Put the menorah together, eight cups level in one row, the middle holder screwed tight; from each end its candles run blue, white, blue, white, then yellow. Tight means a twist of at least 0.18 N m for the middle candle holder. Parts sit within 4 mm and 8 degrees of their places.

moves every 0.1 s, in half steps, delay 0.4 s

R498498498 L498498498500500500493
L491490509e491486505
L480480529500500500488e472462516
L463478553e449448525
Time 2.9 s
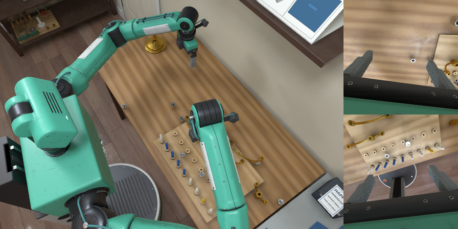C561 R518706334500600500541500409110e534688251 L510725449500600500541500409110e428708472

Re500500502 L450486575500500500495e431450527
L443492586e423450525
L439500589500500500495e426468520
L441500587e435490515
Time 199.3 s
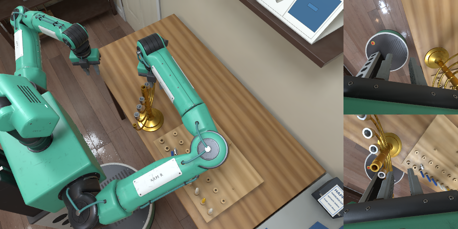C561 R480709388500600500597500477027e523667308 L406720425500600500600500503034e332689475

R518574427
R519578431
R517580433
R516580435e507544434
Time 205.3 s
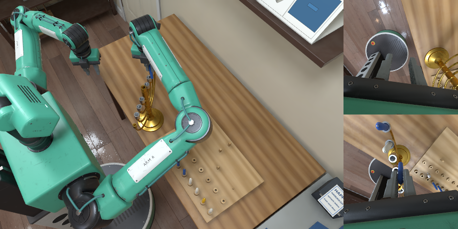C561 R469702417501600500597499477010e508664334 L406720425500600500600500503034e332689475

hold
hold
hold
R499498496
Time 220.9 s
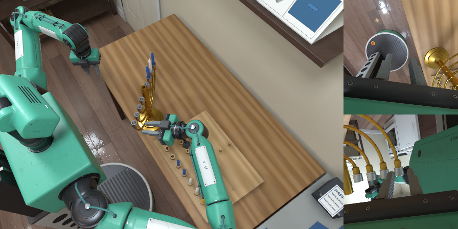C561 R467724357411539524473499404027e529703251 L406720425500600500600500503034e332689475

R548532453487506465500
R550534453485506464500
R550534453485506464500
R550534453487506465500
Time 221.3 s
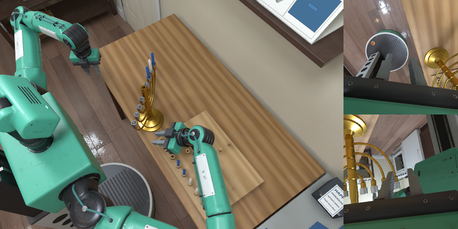C561 R478730347426563523468498405027e526695242 L406720425500600500600500503034e332689475

R550534453487506465500
R550532453485504466500
R550532453485506466500
R550532453487506463500e487494476
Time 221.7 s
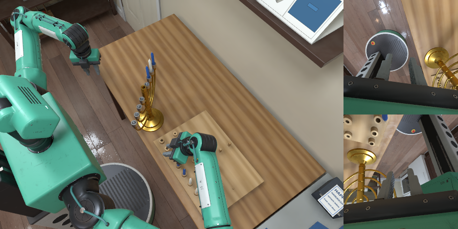C561 R489738337447582519463497407027e522693234 L406720425500600500600500503034e332689475

R548534453487506463500e487494480
R545536456485506466500e490496485
R541536460485506466504
R531530472488504471500
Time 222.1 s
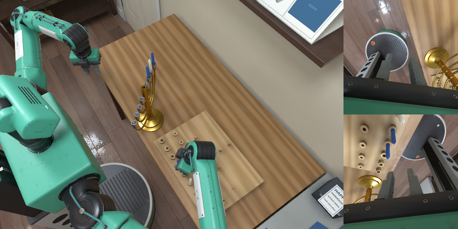C561 R501746327471595512458498409027e519692227 L406720425500600500600500503034e332688475

R518526483491504479500
R509516491494502489497
hold
hold
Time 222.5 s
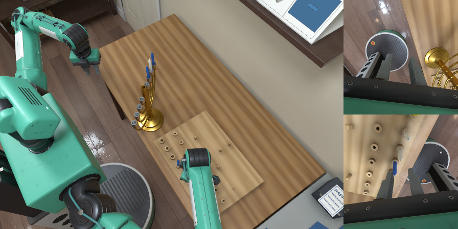C561 R510753319495600503454500411031e517692224 L406719425500600500600500503034e332689475

hold
hold
hold
hold
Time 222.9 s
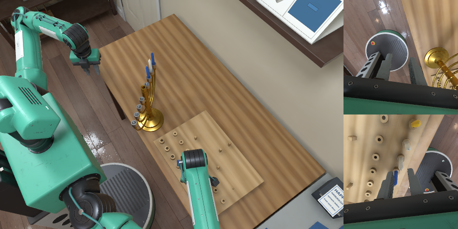C561 R511756318500600500453500412028e517693225 L406720425500600500600500503034e332689475

hold
R498500500
hold
hold
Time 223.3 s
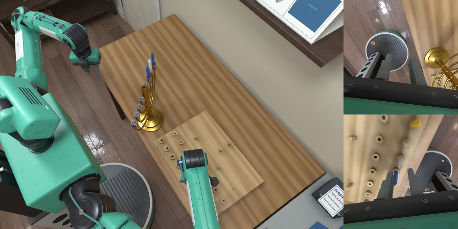C561 R511756318500600500453500412028e517693225 L406720425500600500600500503034e332689475

R498498500
hold
R498502498
R498520498
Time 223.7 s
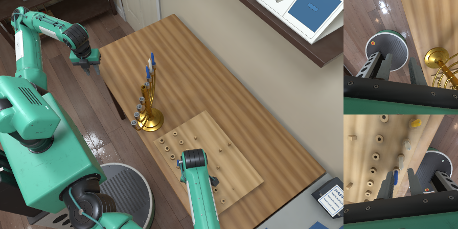C561 R511756318500600500453500412028e517693225 L406720425500600500600500503034e332689475

R497540496
R497552496
R500552498500500498500
R498540498
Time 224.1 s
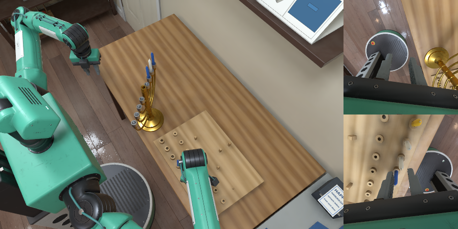C561 R511758318500600500453500412028e518693226 L406720425500600500600500503034e332689475

R498526498
R498512498
hold
hold
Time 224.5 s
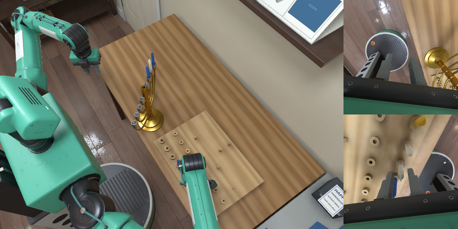C561 R511768318500600500453500412028e519697227 L406720425500600500600500503034e332689475

R498498500500500500472
hold
hold
R498498498
